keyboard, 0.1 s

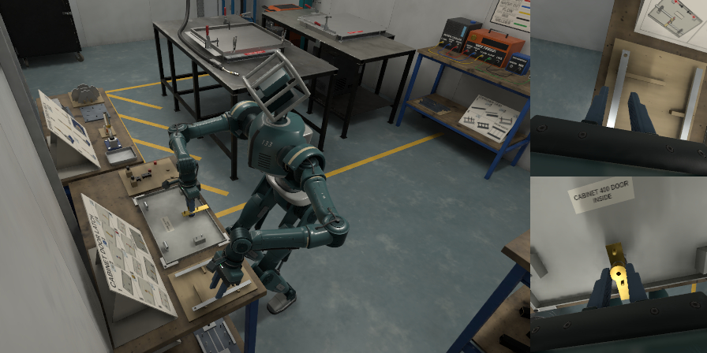R -251 999 1055, 0 100 0, -52 0 85, 23. L -102 988 659, -35 91 -22, -54 0 84, 31. Base. Camera 1055, 3 62 79, 100 -5 0

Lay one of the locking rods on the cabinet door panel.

R> e12 x23
